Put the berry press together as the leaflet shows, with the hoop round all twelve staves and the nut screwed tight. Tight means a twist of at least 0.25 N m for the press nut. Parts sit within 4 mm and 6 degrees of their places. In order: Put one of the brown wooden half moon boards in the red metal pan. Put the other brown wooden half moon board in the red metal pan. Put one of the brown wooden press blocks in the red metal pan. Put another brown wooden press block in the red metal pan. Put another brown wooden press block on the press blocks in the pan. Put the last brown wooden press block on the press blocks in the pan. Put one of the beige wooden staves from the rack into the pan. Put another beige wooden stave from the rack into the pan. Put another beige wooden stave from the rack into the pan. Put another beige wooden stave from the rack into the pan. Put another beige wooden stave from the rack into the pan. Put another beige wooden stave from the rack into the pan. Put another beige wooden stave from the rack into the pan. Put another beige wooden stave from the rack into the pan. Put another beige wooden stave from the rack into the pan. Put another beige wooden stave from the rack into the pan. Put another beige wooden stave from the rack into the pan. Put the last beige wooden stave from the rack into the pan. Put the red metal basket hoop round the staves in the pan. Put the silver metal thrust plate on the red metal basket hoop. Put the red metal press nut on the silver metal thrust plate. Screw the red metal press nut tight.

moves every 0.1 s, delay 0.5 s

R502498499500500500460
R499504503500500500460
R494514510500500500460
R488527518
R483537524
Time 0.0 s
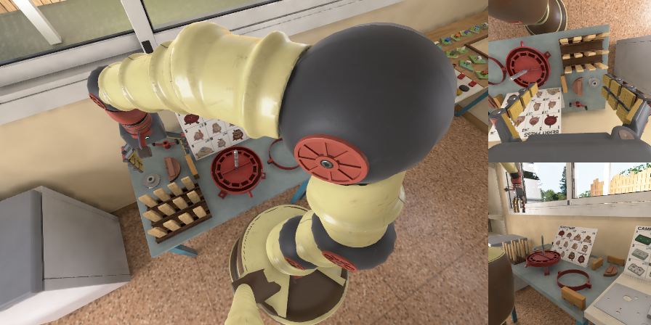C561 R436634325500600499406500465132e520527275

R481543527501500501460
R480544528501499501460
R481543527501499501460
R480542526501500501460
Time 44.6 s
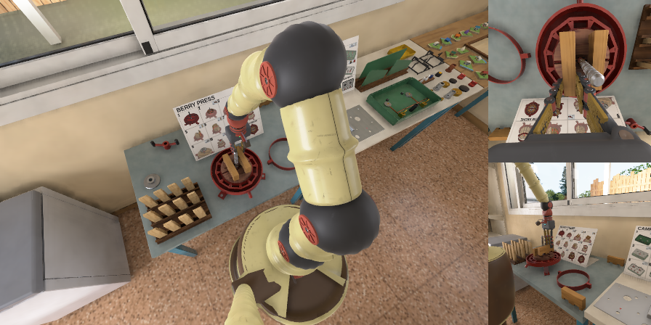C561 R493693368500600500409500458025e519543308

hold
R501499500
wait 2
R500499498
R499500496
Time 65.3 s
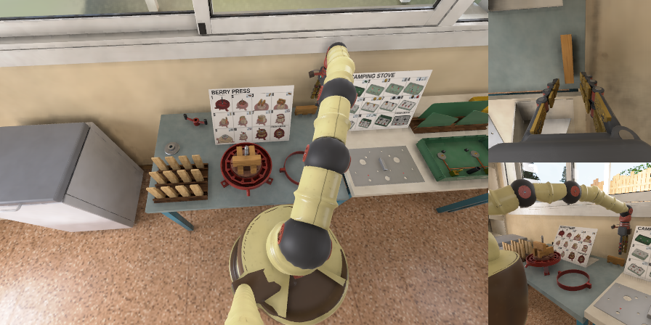C561 R602708464499600500498500600047e571612365

hold
hold
hold
R498497497
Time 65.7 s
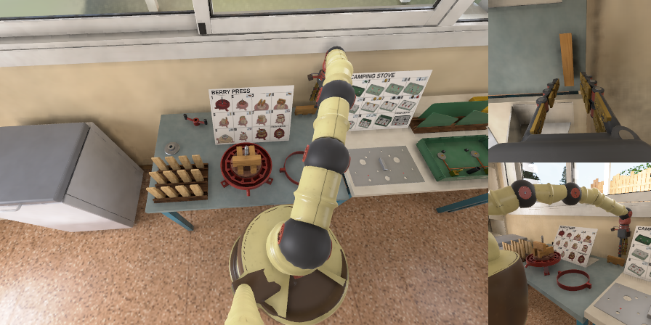C561 R602710463499600500498500600047e571613366

R497497496
hold
hold
R499497498
hold
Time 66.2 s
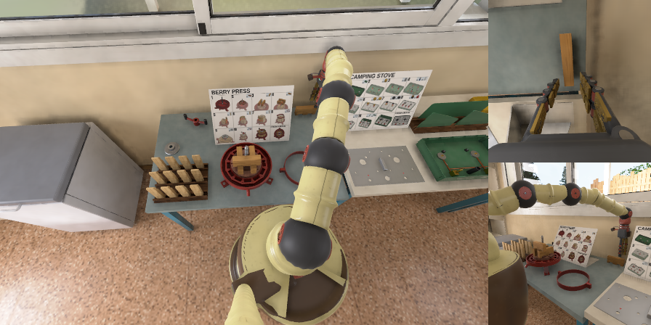C561 R602710463499600500498500600047e571613366

R499498498
R500505498500499500500
R500514497500498500500
R500520497
R499519498501499500460
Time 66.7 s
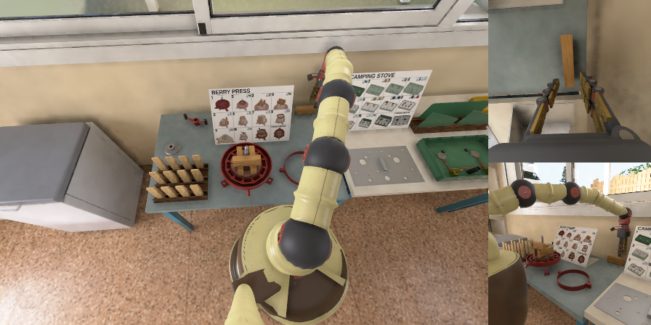C561 R601710463499600500498500600047e571612365

R499515498501499500460
R498511497500500500460
R499505497
R499500498500500499460
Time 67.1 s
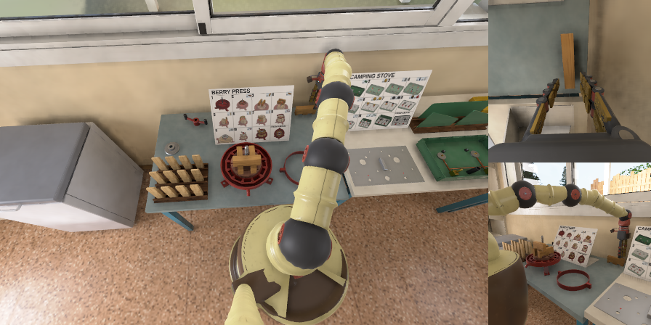C561 R602715463499600500496500600047e571616366

hold
hold
hold
hold
